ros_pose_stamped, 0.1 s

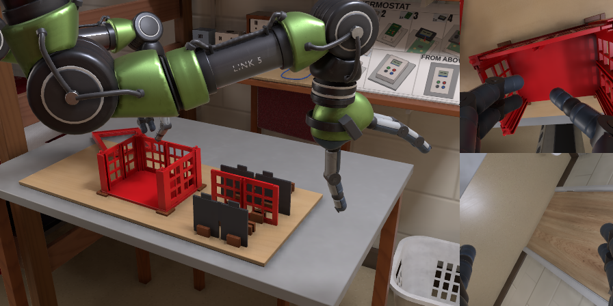R 592 -319 279, 59 -11 -80, 79 -15 60, 126, tips 0 -75 146, 12 74 147, -12 74 147. L 394 265 165, -9 19 -98, 27 -94 -21, 27, tips 0 23 146, 12 -21 146, -12 -22 146. Base. Camera 122 -867 626, 35 84 -41, 92 -39 -1
right_pose: {position: {x: 0.5915, y: -0.3193, z: 0.2789}, orientation: {x: 0.732, y: 0.604, z: 0.202, w: 0.243}}
right_gripper: {position: 0.1261}
right_thumb: {thumb_x: 0.0000, thumb_y: -0.0749, thumb_z: 0.1456}
right_index: {index_x: 0.0115, index_y: 0.0737, index_z: 0.1467}
right_middle: {middle_x: -0.0115, middle_y: 0.0737, middle_z: 0.1467}
left_pose: {position: {x: 0.3941, y: 0.2650, z: 0.1655}, orientation: {x: -0.985, y: -0.140, z: 0.031, w: 0.100}}
left_gripper: {position: 0.0274}
left_thumb: {thumb_x: 0.0000, thumb_y: 0.0229, thumb_z: 0.1456}
left_index: {index_x: 0.0115, index_y: -0.0214, index_z: 0.1461}
left_middle: {middle_x: -0.0115, middle_y: -0.0218, middle_z: 0.1463}
base: {forward: 0.0000, left: 0.0000, turn_left: 0.000}

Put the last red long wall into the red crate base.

right_pose: {position: {x: 0.5916, y: -0.3192, z: 0.2789}, orientation: {x: 0.732, y: 0.604, z: 0.202, w: 0.243}}
right_index: {index_x: 0.0115, index_y: 0.0736, index_z: 0.1468}
right_middle: {middle_x: -0.0115, middle_y: 0.0736, middle_z: 0.1468}
left_pose: {position: {x: 0.4361, y: 0.1979, z: 0.1664}, orientation: {x: -0.995, y: 0.020, z: 0.011, w: 0.100}}
left_gripper: {position: 0.0270}
left_thumb: {thumb_x: 0.0000, thumb_y: 0.0228, thumb_z: 0.1456}
left_index: {index_x: 0.0115, index_y: -0.0215, index_z: 0.1460}
left_middle: {middle_x: -0.0115, middle_y: -0.0218, middle_z: 0.1462}
base: {forward: 0.0000, left: 0.0001, turn_left: 0.000}
